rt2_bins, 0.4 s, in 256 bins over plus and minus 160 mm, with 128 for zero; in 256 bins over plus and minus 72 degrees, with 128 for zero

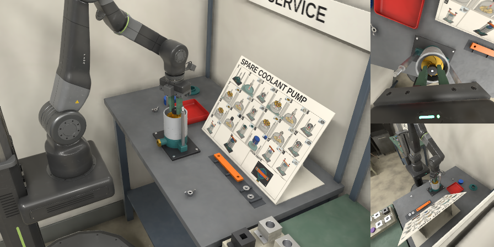R 464 5 157, 0 0 -100, 41 -91 0, 23. Base. Camera -43 -1059 873, 38 74 -55, 89 -46 0

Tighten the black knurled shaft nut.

0 128 128 128 128 128 127 175 128 128 128
